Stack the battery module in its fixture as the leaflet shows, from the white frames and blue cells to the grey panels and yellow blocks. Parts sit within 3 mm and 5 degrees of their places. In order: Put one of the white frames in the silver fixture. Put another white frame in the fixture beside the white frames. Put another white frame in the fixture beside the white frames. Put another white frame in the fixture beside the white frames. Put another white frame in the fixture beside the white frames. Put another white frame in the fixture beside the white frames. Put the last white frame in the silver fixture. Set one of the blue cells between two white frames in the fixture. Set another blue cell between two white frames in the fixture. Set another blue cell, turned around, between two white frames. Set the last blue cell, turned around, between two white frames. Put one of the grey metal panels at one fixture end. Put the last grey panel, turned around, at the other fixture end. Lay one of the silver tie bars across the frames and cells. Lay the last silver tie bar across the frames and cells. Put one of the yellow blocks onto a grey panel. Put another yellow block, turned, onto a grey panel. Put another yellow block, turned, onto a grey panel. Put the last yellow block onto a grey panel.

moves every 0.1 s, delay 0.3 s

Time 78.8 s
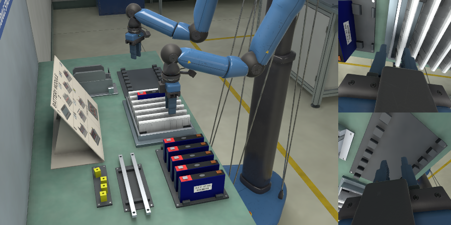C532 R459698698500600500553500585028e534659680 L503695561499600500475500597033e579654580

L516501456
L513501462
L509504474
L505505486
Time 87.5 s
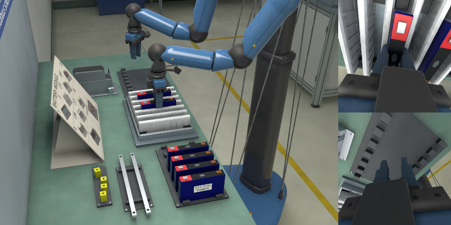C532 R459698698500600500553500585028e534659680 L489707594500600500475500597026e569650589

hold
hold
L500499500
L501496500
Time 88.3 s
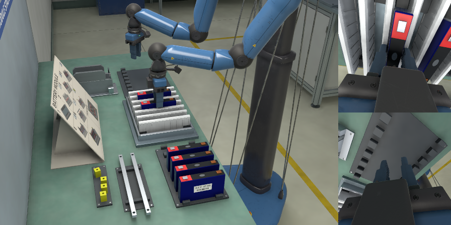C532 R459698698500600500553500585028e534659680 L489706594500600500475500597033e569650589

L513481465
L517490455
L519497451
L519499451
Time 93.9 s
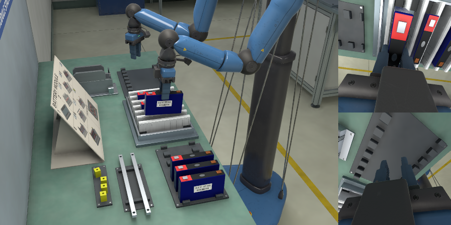C532 R459699698500600500553500585028e534659680 L495686575492600498476500597026e576653583

L500506500
L500511500
L501515500500499501500
L501516500
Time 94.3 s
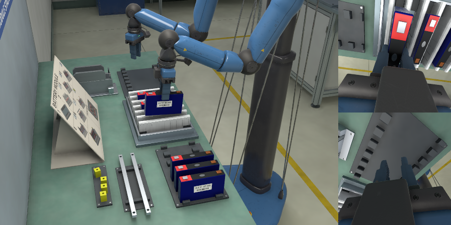C532 R459698698500600500553500585028e534659680 L495687574492600498476500597026e576653583

L501515500
L501511500
L501508501
L502506501
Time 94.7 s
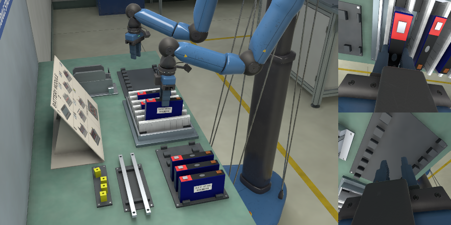C532 R459699698500600500553500585028e534659680 L495694574492600498475500597026e578654583

L503506501
L501507500500500498500
L498509500501500496500
L496511499501500495500
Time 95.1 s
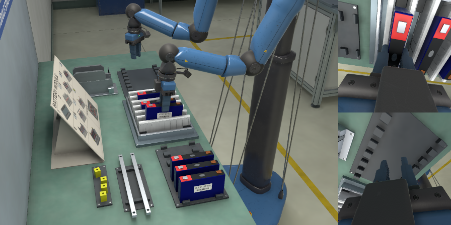C532 R459699698500600500553500585028e534659680 L496700574492600498475500597026e579654583

L496511499501500496500
L498504500501500498500
hold
hold
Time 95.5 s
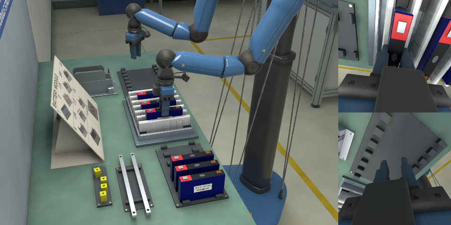C532 R459698698500600500553500585028e534659680 L495706574498600499475500597026e575652583

hold
L500497500500500500500
hold
hold
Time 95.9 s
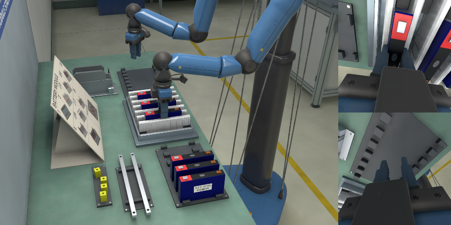C532 R459698698500600500553500585028e534659680 L494707574500600500475500597026e574652583

hold
L501500500500500500510
L501500500500500500507
hold
hold
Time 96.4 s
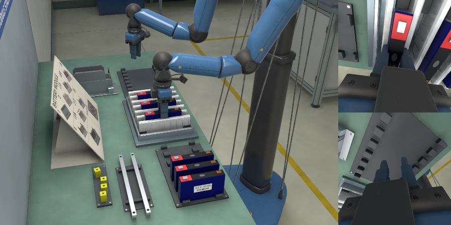C532 R459698698500600500553500585028e534659680 L494707574500600500475500597026e574652583

hold
hold
L500499500
L500497501
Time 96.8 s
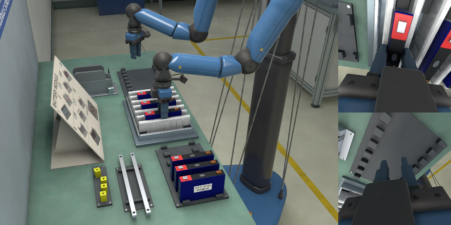C532 R459698698500600500553500585028e534659680 L494707574500600500475500597033e574652583

L500495501
L501489500
L501481499
L504477488
L510479473
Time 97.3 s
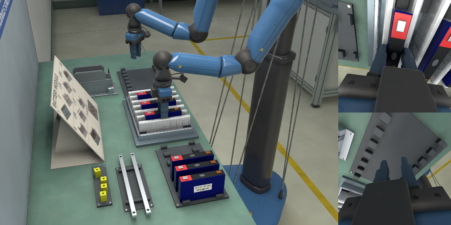C532 R459698698500600500553500585028e534659680 L494706574500600500475500597033e574652583

L515487462
L517495457
L517498455
L517499455
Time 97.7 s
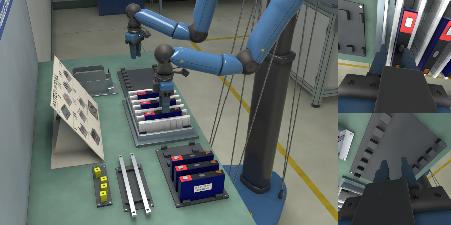C532 R459699698500600500553500585028e534659680 L497697568499600500475500597033e575652581

L517499455
L517500455
L517499455
L517499456
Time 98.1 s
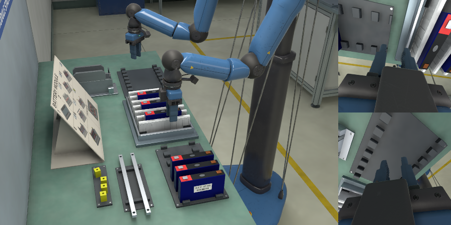C532 R459698698500600500553500585028e534659680 L504695548499600500475500597033e578653575

L517499455
L517499455
L516500458
L515501462
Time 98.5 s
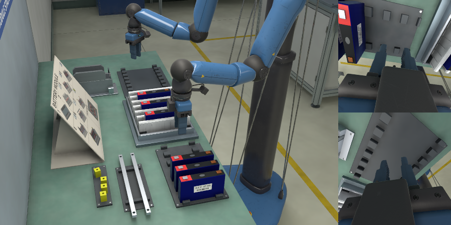C532 R459698698500600500553500585028e534659680 L511695529500600500475500597033e579652568

L511503472
L507505484
L503503493
hold
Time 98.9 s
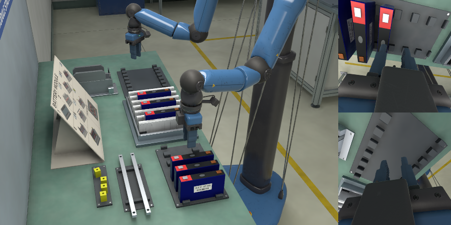C532 R459698698500600500553500585028e534659680 L519696508500600500475500597033e579650558

hold
hold
L500500500
hold
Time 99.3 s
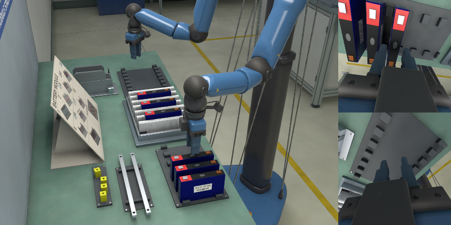C532 R459698698500600500553500585028e534659680 L520697505500600500475500597033e580649557

L499500499
hold
L500500500
hold
hold
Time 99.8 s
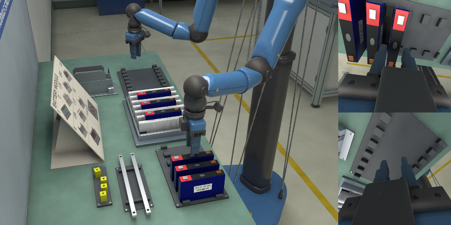C532 R459698698500600500553500585028e534659680 L520697505500600500475500597033e579649557

L500505501
L500512501
L500518501
L500522500
L501519500
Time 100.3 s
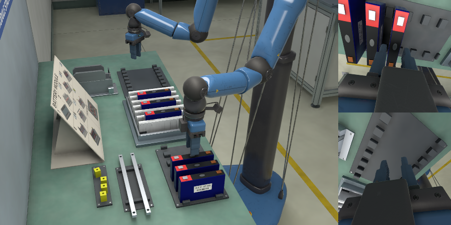C532 R459698698500600500553500585028e534659680 L520699505500600500475500597033e579649558

L501513500
L500507500
hold
hold
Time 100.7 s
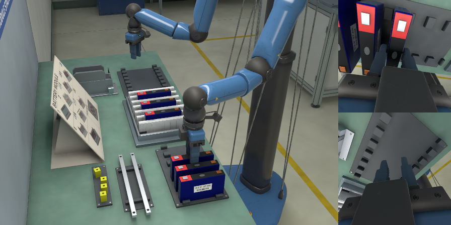C532 R459698698500600500553500585028e534659680 L520708505500600500475500597033e580650558

hold
L500499500500501500482
hold
hold
hold
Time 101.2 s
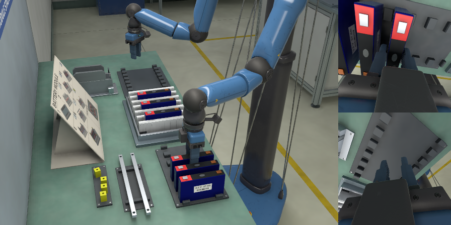C532 R459698698500600500553500585028e534659680 L520708505500600500476500597033e580650558

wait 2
L500499500
L500493500
L500484501
L498468504500503500500
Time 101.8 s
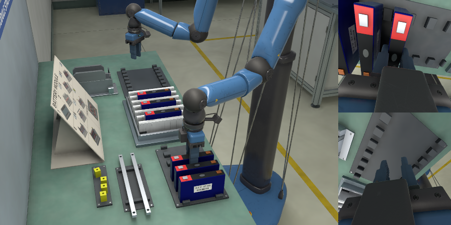C532 R459698698500600500553500585028e534659680 L520708505500600500476500597026e580650558

L497455512500508500500
L492459526499519500500
L488470540499530500500
L487480548499535500500
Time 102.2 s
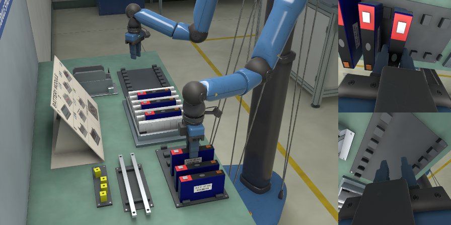C532 R459698697500600500553500585028e534659679 L519697507500600500481500598026e580650559

L487485551498536501500
L488488551497537503500
L489488550496537503500
L489488550496537503500
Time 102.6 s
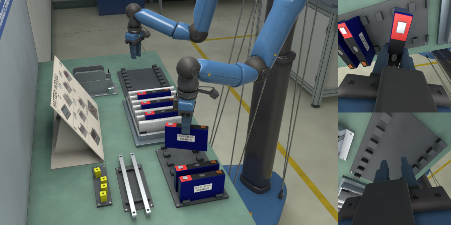C532 R459698698500600500553500585028e534659680 L514688524500600498524502597026e579651565

L488487550496537503500
L487487549496536503500
L487488548496536503500
L487487548495536503500
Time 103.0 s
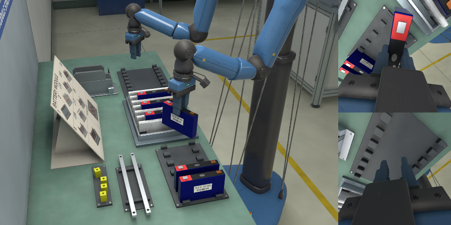C532 R459698697500600500553500585028e534659680 L509683549492600494578510562026e583655577

L487485548495536503500
L487485547495536502500
L487485547495536502500
L486485548495536502500
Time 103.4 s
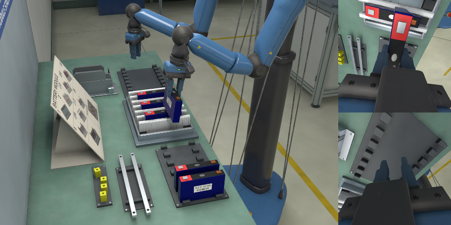C532 R459699698500600500553500585028e534659680 L503679568486599493597515518026e584656582

L485484548495536502500
L484485547495536501500
L484485547495535501500
L484486548495535500500
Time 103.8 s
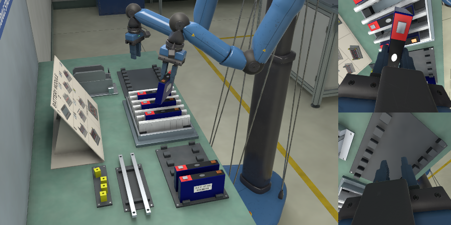C532 R459698698500600500553500585028e534659680 L497674589480598495591517462026e580655588

L484489547495535499500
L483499544496533497500
L484512539496529495500
L487527525496518493500
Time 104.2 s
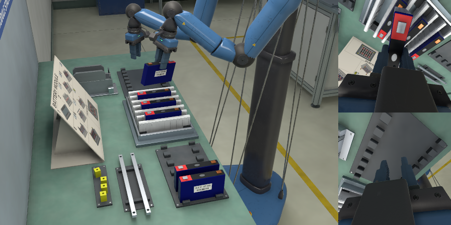C532 R459698698500600500553500585028e534659680 L490669610479598499557511418026e572651595

L492537511497507492500
L496532502498501494500
L499519499
L501507498500499500500
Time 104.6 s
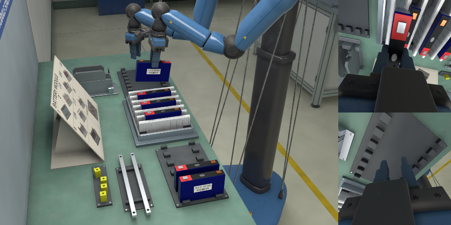C532 R459699698500600500553500585028e534659680 L484678625488599499525502403026e564645602

L502500499
hold
hold
L500501500
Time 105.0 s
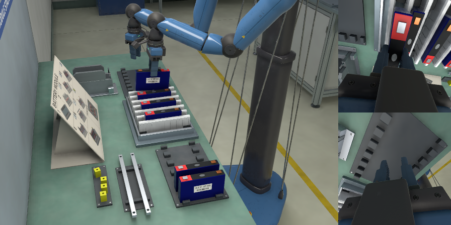C532 R459698697500600500553500585028e534659680 L483686625492600498524500403026e563644602

L500506500
L501512500
L502515500
L502516500
